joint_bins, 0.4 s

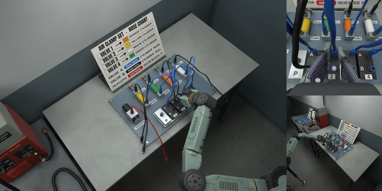R joints -74 98 81 112 -61 -73 -64, 821 194 963, 67 25 -70, 35 -94 0, 14. Torso joints 619. Base. Camera 185 543 2236, 48 -12 -87, -32 -95 -5

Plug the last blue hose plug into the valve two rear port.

123 121 134 140 158 136 115 0 128 128 128 128
